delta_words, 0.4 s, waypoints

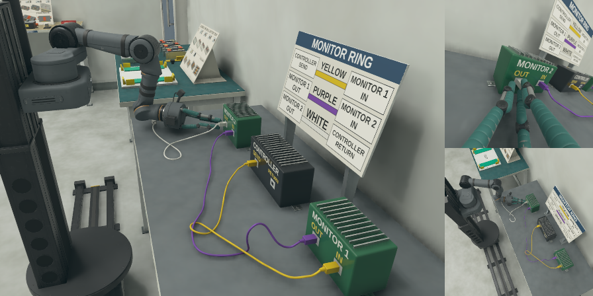R -18 513 1226, 97 9 -22, -1 -90 -44, 17. Base. Camera 560, 0 45 89, 100 0 0

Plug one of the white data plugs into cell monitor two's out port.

R away 1 ccw 1 open 11 B500499500
